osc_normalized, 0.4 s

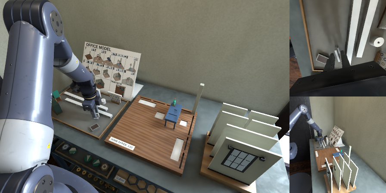R 495 194 48, 0 0 -100, 96 29 0, 22. Base. Camera 61 -262 660, 71 28 -65, 37 -93 1

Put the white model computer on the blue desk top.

[0.001, 0.002, -0.025, 0.004, -0.009, 0.000, 0.61, 0.000, 0.000, 0.000]
